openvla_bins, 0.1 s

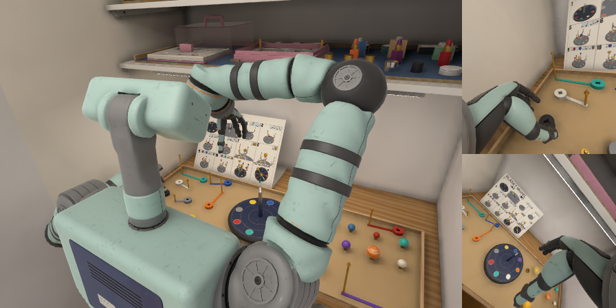R 1 -32 754, 6 88 47, 54 -43 73, 81, tips 13 -10 103, 18 89 104, 3 89 105. L -284 130 1218, 52 65 55, 36 43 -83, 37, tips 13 -5 104, 13 -73 105, 5 -37 63. Base. Camera 737, -6 -88 -48

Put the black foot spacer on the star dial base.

128 128 128 128 128 128 255 128 128 128 128 128 128 128 128 128 128 130 129 129 132 129 118 128 128 128 128 128 128 128 128 128 128 128 128
